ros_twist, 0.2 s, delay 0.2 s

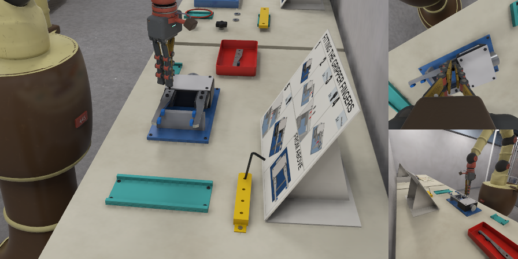R 446 73 108, 0 0 -100, 17 98 0, 8. Base. Camera 984 -1097 691, -32 80 -50, 93 36 -1

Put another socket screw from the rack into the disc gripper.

twist: {linear: {x: 0.000, y: 0.000, z: -0.007}, angular: {x: 0.00, y: 0.00, z: 0.00}}
gripper: {position: 0.007}
cmd_vel: {linear: {x: 0.000, y: 0.000}, angular: {z: 0.00}}
